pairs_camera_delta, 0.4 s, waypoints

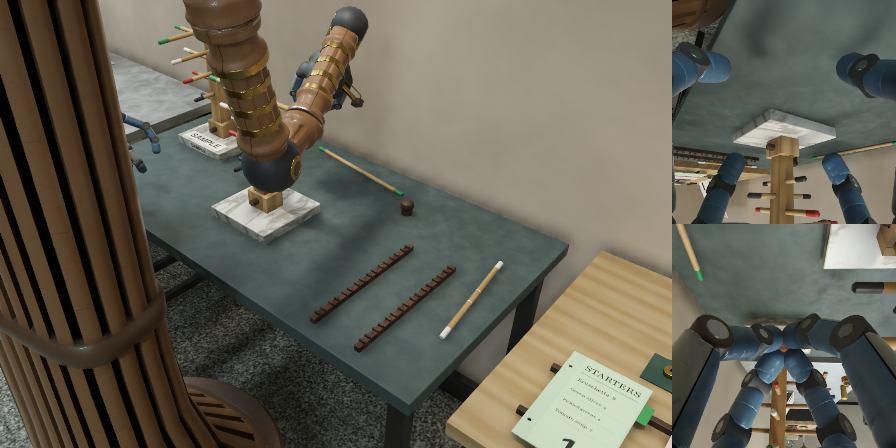R -66 -291 1581, -34 50 79, -94 -23 -26, 8, tips 0 -14 176, 14 -3 176, -2 14 176, -14 2 176. L -517 -150 1589, 54 73 42, -51 -12 85, 120, tips 0 70 179, 70 0 179, 0 -70 179, -69 0 179. Camera 1657, 1 -83 -56

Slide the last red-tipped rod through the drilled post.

R: position x=-7 y=+5 z=-7 rotation rx=-0.1 ry=-0.1 rz=+0.0 grip=-8 thumb thumb_x=+0 thumb_y=+5 thumb_z=-3 index index_x=-9 index_y=+3 index_z=-5 middle middle_x=+2 middle_y=-9 middle_z=-5 ring ring_x=+9 ring_y=-2 ring_z=-5 | L: position x=+0 y=+0 z=+0 rotation rx=+0.1 ry=+0.0 rz=+0.0 grip=-1 index index_x=-1 index_y=+0 index_z=+0 middle middle_x=+0 middle_y=+0 middle_z=+0 ring ring_x=+0 ring_y=+0 ring_z=+0
